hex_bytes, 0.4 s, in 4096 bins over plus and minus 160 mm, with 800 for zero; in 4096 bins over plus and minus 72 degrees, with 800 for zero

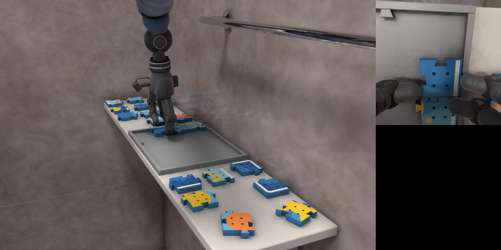R -72 375 1066, 3 99 11, -35 -9 93, 41, tips 0 -33 159, 15 36 163, -15 23 157. Base. Camera 403, 0 33 94, 100 0 0

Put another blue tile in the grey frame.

7E67F4727800800800A618007CF8248008027EF800888847800800800
